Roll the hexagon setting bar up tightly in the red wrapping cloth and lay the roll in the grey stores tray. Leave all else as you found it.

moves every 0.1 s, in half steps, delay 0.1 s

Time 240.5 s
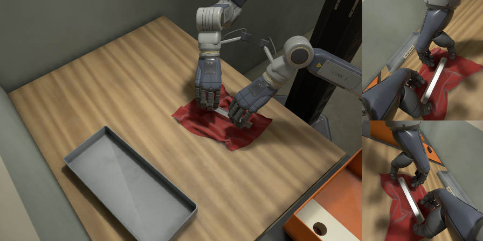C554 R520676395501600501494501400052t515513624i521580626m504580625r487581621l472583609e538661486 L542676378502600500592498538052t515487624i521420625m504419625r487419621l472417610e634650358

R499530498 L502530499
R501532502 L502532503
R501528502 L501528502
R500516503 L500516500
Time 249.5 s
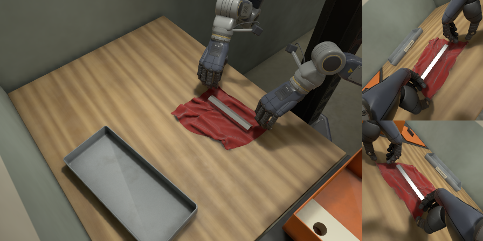C554 R524680416500600500457500410019t515530624i521564625m504565625r487566622l473568609e560673498 L561679377501600500594500535025t515474624i521434625m504434625r487434622l472432609e656655364

R506522508t499494502i500504501m500501501 L507524505500500500500t500495499i500503499m500502499
R505512506t499489503 L504512505t499505501i500497501m500498500
hold
R500500500 L501500502t500503501
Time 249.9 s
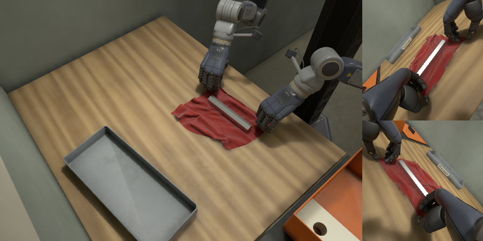C554 R525684418500600500457500410019t515531624i521564625m504565625r487566622l473568609e566674500 L562684378501600500594499535017t515469623i521437624m504436625r487434622l472432609e658656366

Lt500501501
hold
hold
R503502500 L500502503
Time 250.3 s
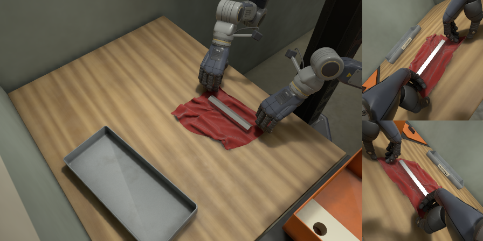C554 R525684417500600500457500410022t515528624i521565625m504565625r487566622l473568609e565674500 L562684378501600500594499535022t515472624i521435625m504434625r487434622l472432609e658656366

R504506499 L498508504
R504506499 L498510504
R504508499 L499510506
Rm499501500 L499508506m500500501
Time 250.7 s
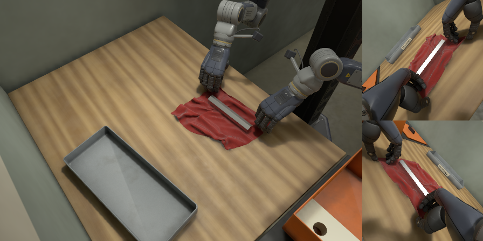C554 R526685417500600499457499410021t514528624i521565625m504564625r487566622l473568609e566674500 L562685378500600499594500535021t515472624i521436625m504434625r487434622l472432609e658657367

Rm499502500 L500506503i500499501
hold
Rm500502501 Lt502500500i501498501
R503506500t502500501
Ri500501501 Lt502500500i501497501
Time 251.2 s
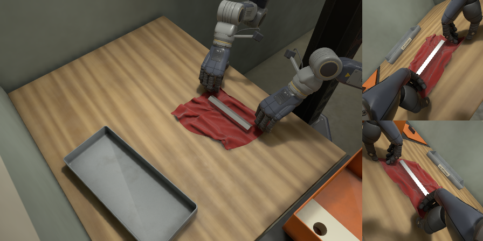C554 R526685417500600500457500410022t514528624i521565625m504565625r487566622l473568609e566674500 L561685378500600499594500535021t515472624i521436625m504435625r487434622l472432609e658657367

Rt502503501i500498501m500498501r500497500l500497500 Lt501496500i500502500m500503500r500503500l500503500
Rt501506500i500495500m500496500r500495500l500495500 Lt500495500i500504500m500505500r500505500l500505500
R501506502t501507500i500494500m500495500r500495500 L502504503t500495500i500505500r500505500
Rt501508499i500493499m500494499r500495500l500495500 L501504502t500494500i500505500m500505500r500505500l500505500
Rt501509499i500494500m500495500r500495500l500495500 Lt500495500i500505500m500505500r500505500l500505500
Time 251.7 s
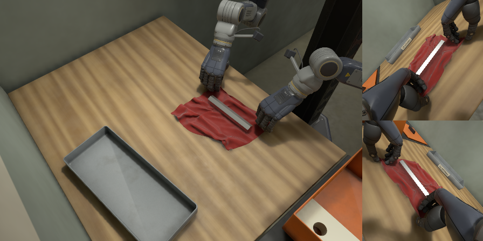C554 R526685417500600500457500410016t514530625i521560626m504561625r487561622l472564609e565674500 L561685379500600500594500535013t515468625i521440626m504440625r487439622l472437609e658657367

R502506499t501510499i500494500m500495500r500495500l500495500 Lt500495500i500505500m500505500r500505500l500505500
Ri500495500m500496500r500495500l500495500 Lt500495500i500506500m500505500r500505500l500505500
Rt501508499i500494499m500495500r500495500l500495500 Lt500494500i500506500m500505500r500505500l500505500
R501504502t501508499i500494499m500495500r500495500l500495500 Lt500494500i500507499m500505500r500505500l500505500
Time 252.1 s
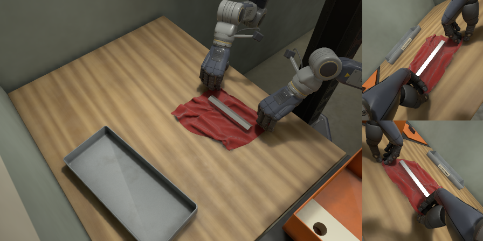C554 R526685417500600500457500410004t514536625i521553626m504555625r487555622l472557609e565674500 L561685379500600500594500535002t515462625i521445626m504445626r487445622l472443609e658657367

Rt501509499i500495499m500495500r500494500l500495500 Lt500493500i500505499m500506500r500505500l500505500
R501506502t501508499i500495499m500495500r500494500l500495500 Lt500492499i500502499m500506500r500506500l500505500
Rt501509499m500494500l500495500 Lt500491497i499507498m500502499l501504500
Rt502510497m501498499 Lt502478491i498514495m501506497
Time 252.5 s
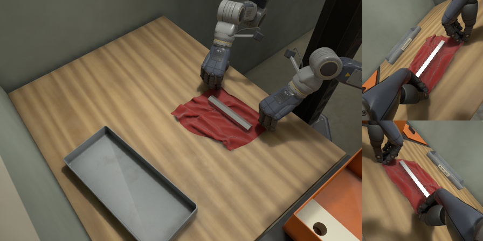C554 R526685417500600500457500410000t514538626i522551626m503551626r487548622l472551609e566674500 L561684379500600499594500535000t515460626i522446626m504450627r487451622l472449609e658657367

Rt503524491i498488495m501494497 Lt504464484i497522490m501510494
Rt505539483i497481491m501489494 L502504503t505461481i498524489m501512494l500501500
Rt505542481i497479490m501487494
L503504500i497520490
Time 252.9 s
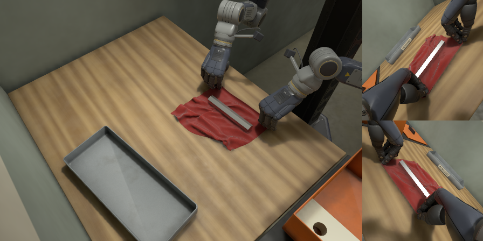C554 R526685417500600500457500410000t514542626i521550625m501549626r487547622l472549609e566674500 L561685379500600500594500535000t514451623i522451625m503450626r487453622l473451609e658657367

Rt505538481 Lt506469484
R501506502
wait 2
Li497521490
hold
L502502499
Lt506469483m502512494
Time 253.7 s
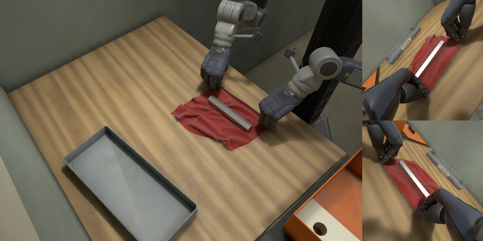C554 R526685417500600499457499410000t515543626i522550626m506549626r487547622l472549609e566674500 L561685379500600500594500535000t513451624i522451625m503450626r487453622l473451609e658657367

L503504500
L503504500
hold
hold
hold
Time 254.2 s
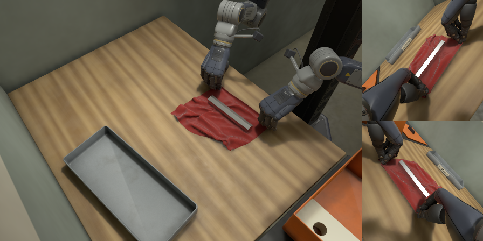C554 R526685417500600499457499410000t515543626i522550626m506549626r487547622l472549609e566674500 L561684379500600499594500535000t515451624i523450626m507450626r487453622l473451609e658657367

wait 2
R501504502 L503502500
R500492500 L499490498
R496476495 L493476495
R492466493 L491466492
R490464490 L490464490
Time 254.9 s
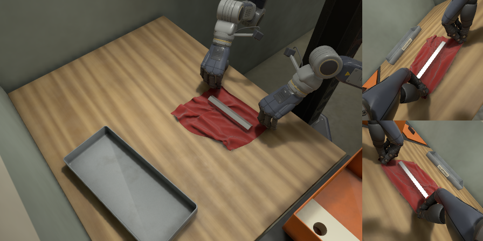C554 R525682416500600500457500410000t515543626i522550626m506549626r487547622l472549609e563674499 L560682378501600500594499535000t515451624i523450625m507450626r487453622l473451609e656656365

R484466487 L483466485
R478470482 L477470480
R474476477 L473476475
R472484474 L472484474
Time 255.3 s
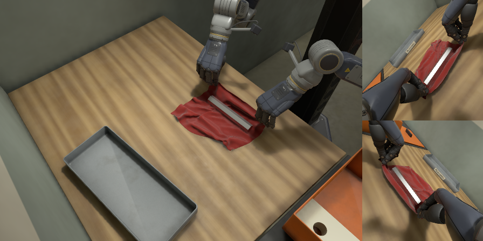C554 R522675413500600500457500410000t515543626i522550626m506549626r487547622l472549609e552670495 L557675374501600500594499535000t515451624i523450625m507450626r487453622l473451609e650653361

R472496474 L473496475e480484485
R474506477 L474506477e487488490
R478512482 L478512479e489494496
R482512486 L482512484
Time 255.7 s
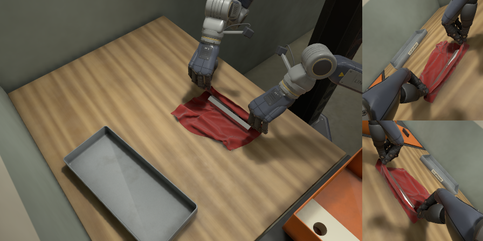C554 R515674407500600500457500410000t515543626i522550626m506549626r487547622l472549609e545666491 L550674369501600500594499535000t515451624i523450625m507450626r487453622l473451609e645650357

R491506492 L491508492
R499502498 L499502498
R501500502
hold
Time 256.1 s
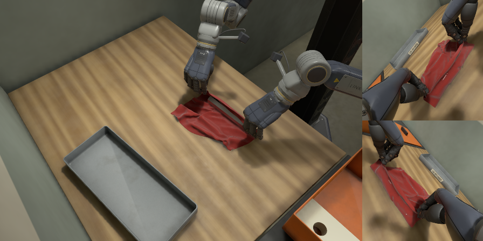C554 R512676405500600500457500410000t515543626i522550626m506549626r487547622l472549609e544666491 L547676366501600500594499535000t515451624i523450625m507450626r487453622l473451609e644649357

R500500500 L500500500
R495506497 L496506495
R489510493 L493510491
R485512491 L490512487
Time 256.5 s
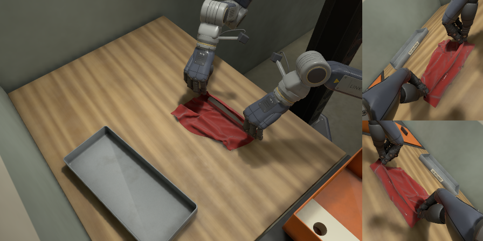C554 R512676404500600500457500410000t515543626i522550626m506549626r487547622l472549609e544666491 L547676365501600500594499535000t515451624i523450625m507450626r487453622l473451609e644649357

R487514493 L490514487
R491516495 L493516491
R493516498 L496516495
R498516501 L500516500
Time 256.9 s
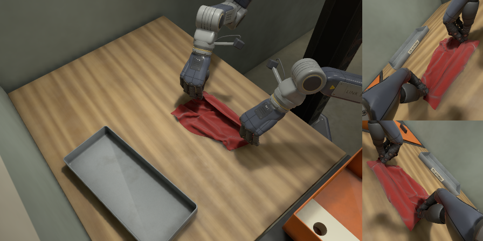C554 R509680402500600500457500410000t515543626i522550626m506549626r487547622l472549609e544665490 L545680363501600500594499535000t515451624i523451625m507450626r487453622l473451609e643650358

R501516504 L503516500
R501510502 L503510500
hold
R500500503 L501502502
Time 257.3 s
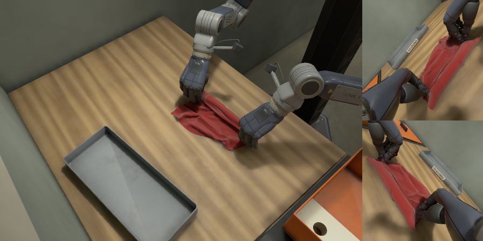C554 R509683402500600500457500410000t515543626i522550626m506549626r487547622l472549609e545666491 L545682362501600500594499535000t515451624i523450625m507450627r487453622l473451609e644651359

hold
hold
R496498498 L499498498
R493496495 L495496494
R492496493 L492496493
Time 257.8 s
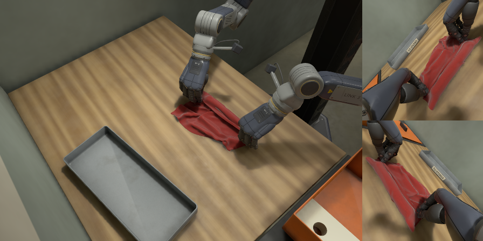C554 R508683402500600500457500410000t515543626i522550626m506549626r487547622l472549609e545666490 L544682362501600500594499535000t515451624i523450625m507449627r487453622l473451609e644651359

R493496495 L492498493
R496498498 L496500495
R500502500 L500504500
R502506503 L505506503
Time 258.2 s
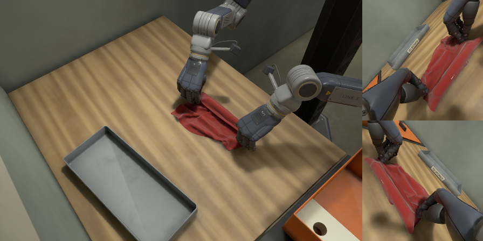C554 R507683400500600500457500410000t515543626i522550626m506549626r487547622l472549609e543665489 L543682361501600500594499535000t515451624i523450625m507449627r487453622l473451609e642650358

R505508506 L507508505
R506506508 L508506507
R509506508 L508506507
R509504508 L511506507
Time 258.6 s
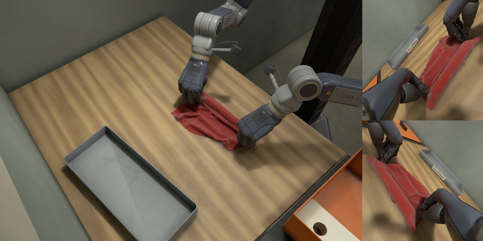C554 R508684401500600500457500410000t515543626i522550626m506549626r487547622l472549609e545666490 L544684362501600500594500535000t515451624i523450626m507449627r487453622l473451609e644651359

R507502509 L512504509e507500499
R506502508
hold
hold
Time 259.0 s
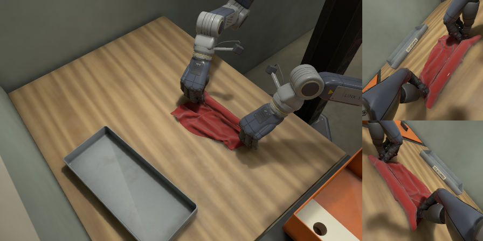C554 R509684402500600500457500410000t515543626i522550626m506549626r487547622l472549609e546667491 L545684363500600500594500535000t515450624i523450626m507449627r487453622l473451609e645652359

hold
R496498498 L498498497
R491494492 L494494492
R489492489 L491494489
R489492489 L491494489
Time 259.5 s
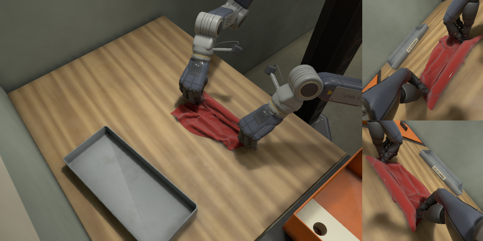C554 R508684401500600500457500410000t515543626i522550626m506549626r487547622l472549609e545666490 L544683362501600500594499535000t515450624i523450626m507449627r487453622l473451609e644651359

R490494490 L491494489
R490494490 L490496490
R490494490 L491498492
R491498492 L493498495
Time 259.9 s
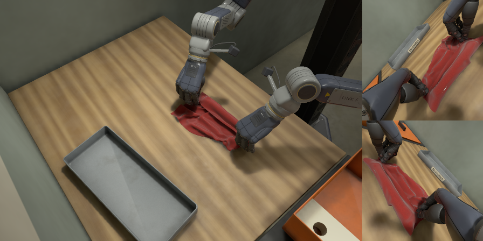C554 R505683399500600500457500410000t515543626i522550626m506549626r487547622l472549609e542664488 L542683359501600500594499535000t515450624i523450625m507449627r487453622l473451609e642650357

R498502501 L501502502
R509508508 L509506508
R513508513 L513508513
R513504513 L513506513
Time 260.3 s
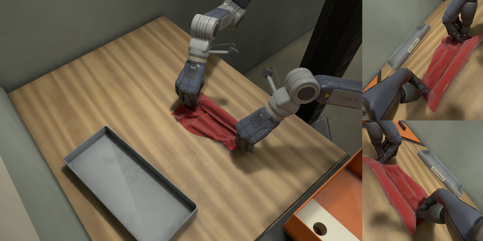C554 R506684399500600500457500410000t515543626i522550626m506549626r487547622l472549609e542664488 L542683359501600500594499535000t515450624i523450625m507449627r487453622l473451609e642650358

R513504513 L513504513
R513502513 L514502512
R513500513e503502510 L514502512
R511500511 L511502511
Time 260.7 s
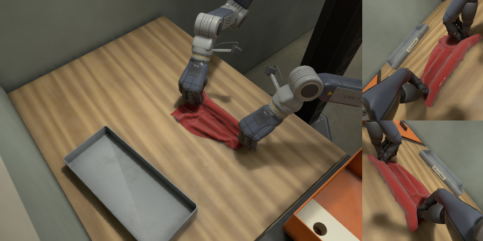C554 R508684401500600500457500410000t515543626i522550626m506549626r487547622l472549609e545666490 L545684362500600500594500535000t515450624i523450626m507449627r487453622l473451609e644652359

L509502508
R504500505
hold
R501500502
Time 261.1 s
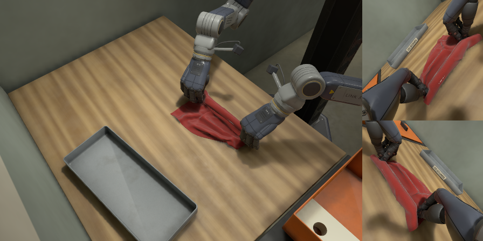C554 R509684402500600500457500410000t515543626i522550626m506549626r487547622l472549609e546666491 L546684363500600500594500535000t515450623i523450626m507449627r487453622l473451609e646652360

L501498502500500500500
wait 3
Rt504536482
Rt502526489i498487494m499495496r500506501l499506501 L501502502t503480490i497512495m498508495r499494501l498495501
Rt500500498i500507500m498514501r499517502l497516502 L501504502t501506500i499493500m498492499r499483501l497482502
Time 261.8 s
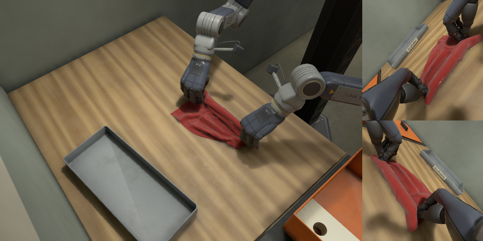C554 R509684402500600500457500410000t515543626i522550626m506549626r487547622l472549609e546666491 L546684363500600500594500535000t515450624i523450626m507449627r487453622l473451609e645652360

Rt500479500i499524501m498523501r498529500l499528501 Lt501526502i500474502m498477499r498468502l499474501
Rt499471499i497527499m499526499r500523500l502527499 Lt502535502i500473500m499473499r500477500l501475499
Rt500468499i498523499r502512499 Lt503536501i500474499m499480500r502489498
Rt499476497i499511499m500512498r502508499 L501500502t501525498i499487497m499491499r502494498l502491499
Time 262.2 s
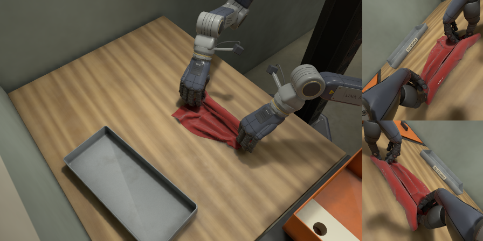C554 R509684402500600500457500410024t516530625i522569626m504569627r486572623l470574611e546666491 L546684363500600500594500535023t515469625i522431627m505430626r486426624l471427611e646653360

Rt499484497i500503500m500504500 Lt500508499i499496499
Rt500496499m500501500 Lt499499500i499501500
Rt500505501 Lt499498501i500500501r500499500
Ri500496500m500498500r500495500l500495500 Lt500492500i500503500m500503500r500505500l500506500
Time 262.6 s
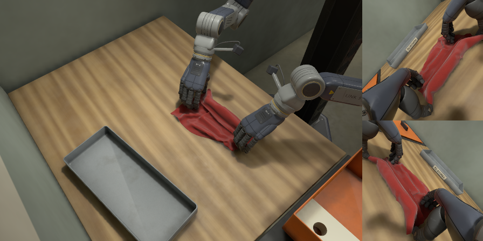C554 R509685402500600500457500410059t515506622i521580625m504580625r488580622l473582609e546667491 L546684363501600500594500535054t516489624i521419625m504421625r488421622l472418610e646653360

Rt501520500i499488499m500494499r500494500l500494500 L501498502t500488499i500506500m500505500r500506500l500507500
Rt502531495i499481497m500490498r500493500l500494500 Li500507499m500505499
R501498502t502525495m500490498r500493500l500494500 Lm500504499r500505500l500505499
Rt501510498m500491500r500490500l500491500 L501498502t500498500i500503500m500504500r500506500l500505500
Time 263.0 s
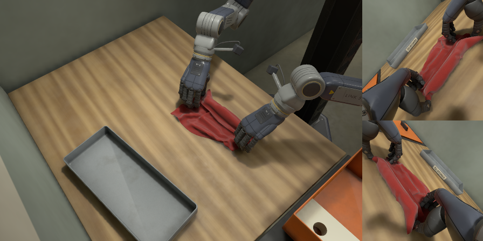C554 R509684402500600500457500410031t516526623i521568625m504574624r488574622l472576609e546667491 L546684363500600500594500535038t515478624i521425625m504425625r488426622l472424610e646653360

R501496502t499496502i500497501m500493501r500489500l500489500 Lt500501500
R500496503t499491503i500500501m500496501l500491500 L503496500l500503500
R498496504i500500501m500497500r500494500l500493500 L504496499i500501500m500502500r500503500l500503500
R499496506t499495502m500497501r500495500l500495500 L503496498t500501501
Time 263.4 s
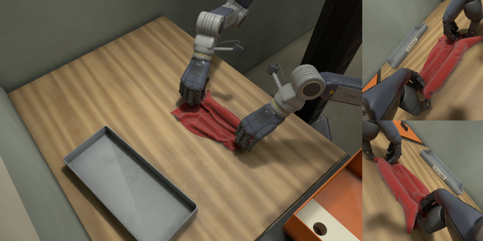C554 R509684402500600500457500410014t516533622i520560624m504565624r488563622l472565609e545666491 L546684363500600500594500535033t515477623i521428625m504429625r488432622l472429610e646653360

R498496507t499497501i501500501m500498500 L503494498t500501501
R496494508t500497501 L506492495l500501500
R495484507m500499500r500498500l500498500 L506484498i500501500m500501500r500501500l500501500
R498474504 L504476499l500502500
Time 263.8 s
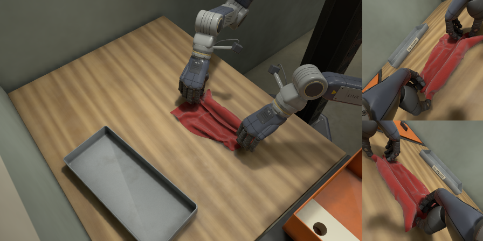C554 R508683403500600500457500410019t515528624i521561625m504562625r488558622l472560609e545666492 L547683362500600500594500535034t515478624i521428625m504431625r488434622l472432609e647652360

R501470502t500495501i500510501m500509501r500512500l500511500 L501470502r500501500
R504468502t499487500i500519500m500514500r500517500l500518501 L500468503t500505500i500494500m500492500r500490500l500488500
R512472496500496500500i500517500m500514500l500517501 L496472511500504500500t500507500i500492500m500489500
R520478490500492500500t500492500m500510500r500510500l501512500 L490478520500510500500t500507500r500489500l500487499
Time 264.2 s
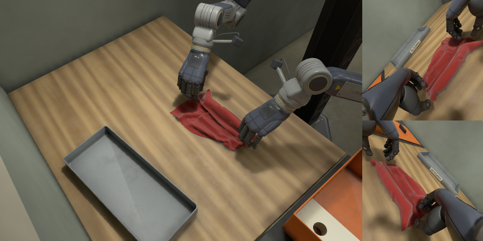C554 R508677404500600500457500410032t515522624i521569626m504569625r488567622l472568610e543665491 L547677361500600500594500535035t515479624i521428625m504430625r488433622l472431610e645650358

R528488483500490500500r500508500l501507499 L485488527500512500500r500493500
R534496481500488500500 L480496533500514500500
R535500480500488500500 L480500536500516500500e475488491
R534500478500488500500 L482500535500516500500
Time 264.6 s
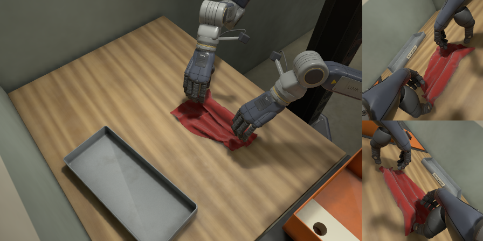C554 R514674400500600500464500407050t515514624i521579625m504579625r488578622l473581610e541664488 L544674367500600500596500527050t515486624i521421625m504420625r488421622l472418609e641648356

R529500482500490500500 L484500528500512500500
R521500488500492500500 L489500521500508500500
R513500494 L496500514500506500500
hold
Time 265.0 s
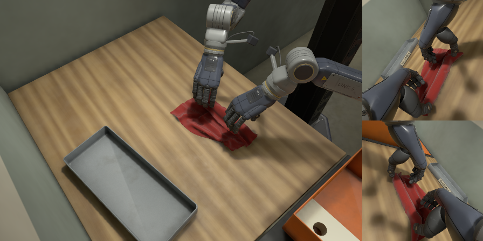C554 R520675396500600500471500404050t515514624i521579625m504579625r488579622l473581609e541663486 L540674373501600500599499517050t515486624i521421625m504420625r488421622l472418609e637647355

L501498502
hold
R500498503t500504500i500498500m500497500r500497500l500499500 Lt500496500i500502500m500502500r500503500l500504500
R484500500500502500500t500507500i500490500m500495500r500495500l500491500 L495500491500496500500t500493500i500510500m500510500r500505500l500507500
R465500497500506500500i500495500m500495500r500494500l500491500 L487502480500492500500r500505500l500507500
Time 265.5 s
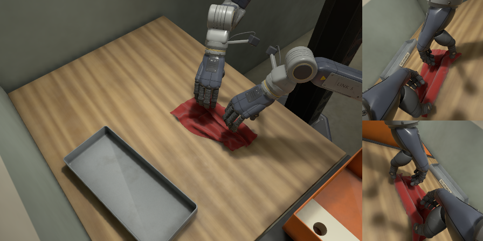C554 R520675396500600500471500404049t515515624i521579625m504578625r488579622l473581609e541663486 L540674373501600500599499516049t515485624i521421625m504421625r488421622l472419609e637647355

R445502495500510500500t500505500i500495500m500495500r500494500l500497500 L480504468500490500500t500495500i500504500m500505500r500505500l501506500
R431504493498512501500t500504500i500497500m500495500r500495500l500497500 L474504457500486500500t500496500i500502500m500503500r500505500
R425504493498514501500t500501500i500499500m500499500 L473504455498484501500t500499500i500500501m501500500
R425502493500514500500t500510498i499494499m500497499 L473506460498486501500t501491498i500506499m500503499
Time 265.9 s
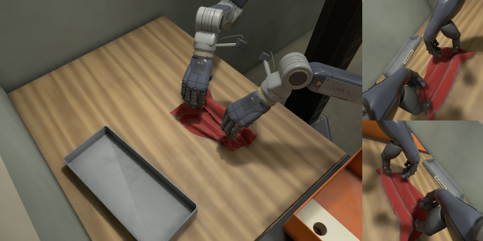C554 R509676394500600500465500406035t515522624i521571625m504572625r488572622l473574610e538661484 L535675366501600500597499524034t515478624i521429625m504429625r488428622l473427609e634646355

R435504492500512500500t500501500i500499500m500499500 L480510468500488500500t500498500i500501500m500501500
R445508495498510501500t501510498i500495499m500496499e479482493 L488514479500492500500t500490498i500505499m500503500e492496499
R465516497500508503500t500499500i500501500m500501500 L496518488498496501500t499503501i500498501m500499501
R483524501t500497501i500501501m500500501 L500522497
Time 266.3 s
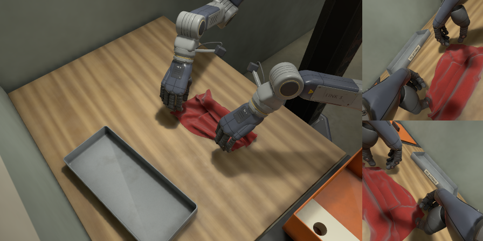C554 R494677392501600500456500410026t515527624i521568625m504569625r488570622l473572610e533656482 L530678359501600500595499532026t515473624i521432625m504431625r488430622l473428609e630645355

R496526501m500501501 L501522502
R501526502 L501520502i500499500
R502516503 L501512502
R501504502
